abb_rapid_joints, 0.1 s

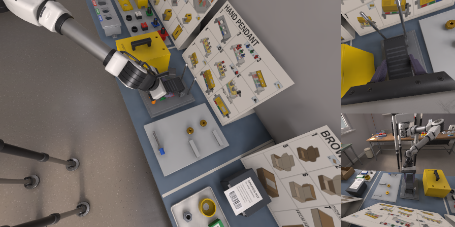R joints -66 102 108 118 129 54 -70, 796 103 80, 62 10 -78, 3 -99 -11, 57. Torso joints 640. Base. Camera 586 -208 652, 28 32 -91, 90 -41 14
MoveAbsJ [-66.3,102.5,108.3,118.2,128.9,53.8,-70.2], vmax, fine, tool0;
g_MoveTo 57.4;
Set_torso [639.8];
Set_base [0.0,0.0,0.0];

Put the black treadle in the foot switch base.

MoveAbsJ [-66.4,102.0,108.3,117.9,128.8,53.3,-70.1], vmax, fine, tool0;
g_MoveTo 47.4;
Set_base [0.1,0.0,0.0];
